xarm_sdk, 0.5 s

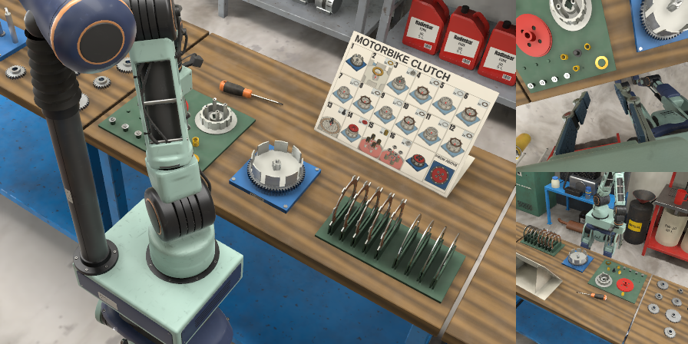R 323 270 1048, 0 1 -100, 0 -100 -1, 58. Base. Camera -551 -518 2113, 59 36 -72, 56 -83 5
arm.set_servo_cartesian([323.2, 270.0, 1048.1, -179.6, 0.1, 0.1])
arm.set_gripper_position(360)
base.move(0.0, 0.0, 0.0)

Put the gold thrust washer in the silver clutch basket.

arm.set_servo_cartesian([375.4, 255.1, 968.6, -180.1, -0.1, 0.6])
base.move(-0.1, 0.0, 0.0)
